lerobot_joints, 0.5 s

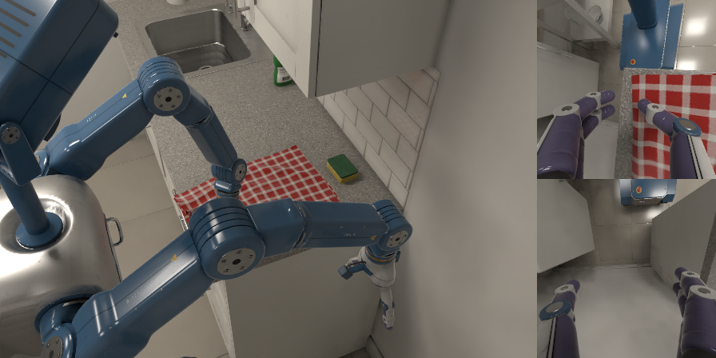R joints 131 0 66 0 -64 -90, 660 -225 1135, 0 0 -100, 0 100 0, 126, tips 0 -75 146, 12 74 147, -12 74 147. L joints 128 -2 109 38 -39 -123, 437 131 962, -25 -37 -90, -5 93 -37, 30, tips 0 24 145, 12 -23 147, -12 -23 147. Torso joints 837. Camera 253 -686 2095, 25 65 -72, 93 -38 -2
{"right_j1.pos": 131.1, "right_j2.pos": 0.0, "right_j3.pos": 65.9, "right_j4.pos": 0.0, "right_j5.pos": -64.0, "right_j6.pos": -90.0, "right_grip.pos": 100, "right_thumb_x.pos": 0.0, "right_thumb_y.pos": -74.9, "right_thumb_z.pos": 145.6, "right_index_x.pos": 11.5, "right_index_y.pos": 73.6, "right_index_z.pos": 146.7, "right_middle_x.pos": -11.5, "right_middle_y.pos": 73.6, "right_middle_z.pos": 146.7, "left_j1.pos": 127.8, "left_j2.pos": -1.8, "left_j3.pos": 109.2, "left_j4.pos": 38.3, "left_j5.pos": -39.1, "left_j6.pos": -123.4, "left_grip.pos": 24, "left_thumb_x.pos": 0.0, "left_thumb_y.pos": 24.1, "left_thumb_z.pos": 145.4, "left_index_x.pos": 11.5, "left_index_y.pos": -23.4, "left_index_z.pos": 146.7, "left_middle_x.pos": -11.5, "left_middle_y.pos": -23.4, "left_middle_z.pos": 146.9, "t1.pos": 836.5}

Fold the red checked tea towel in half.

{"right_j1.pos": 131.1, "right_j2.pos": 0.0, "right_j3.pos": 66.1, "right_j4.pos": 0.0, "right_j5.pos": -64.0, "right_j6.pos": -90.0, "right_grip.pos": 100, "right_thumb_x.pos": 0.0, "right_thumb_y.pos": -74.9, "right_thumb_z.pos": 145.6, "right_index_x.pos": 11.5, "right_index_y.pos": 73.6, "right_index_z.pos": 146.8, "right_middle_x.pos": -11.5, "right_middle_y.pos": 73.6, "right_middle_z.pos": 146.8, "left_j1.pos": 124.5, "left_j2.pos": -2.8, "left_j3.pos": 108.8, "left_j4.pos": 41.8, "left_j5.pos": -37.0, "left_j6.pos": -126.6, "left_grip.pos": 24, "left_thumb_x.pos": 0.0, "left_thumb_y.pos": 24.4, "left_thumb_z.pos": 145.4, "left_index_x.pos": 11.5, "left_index_y.pos": -23.3, "left_index_z.pos": 146.7, "left_middle_x.pos": -11.5, "left_middle_y.pos": -23.3, "left_middle_z.pos": 147.0, "t1.pos": 836.5}
